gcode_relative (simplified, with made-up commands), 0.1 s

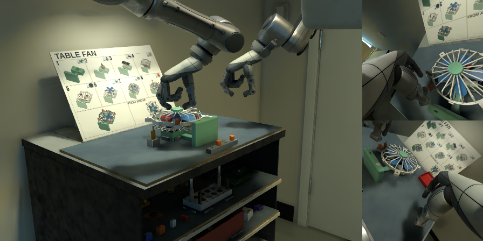R 563 -232 118, 0 0 -100, 84 54 0, 16, tips 16 28 122, 18 73 124, 7 47 80, -11 44 71. L 556 27 117, 0 0 -100, -61 -79 0, 15, tips 16 -28 122, 18 -73 124, 7 -47 80, -11 -44 71. Camera -245 675 346, 75 -62 -25, -64 -77 -2

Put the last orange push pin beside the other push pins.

T1 G91 G1 X0.0 Y0.0 Z0.0 A0.0 B0.0 C0.0 S15.8
T2 G91 G1 X0.3 Y0.1 Z-0.9 A0.0 B0.0 C0.0 S14.4
T2 M100 (thumb) -0.2 -1.2 0.0
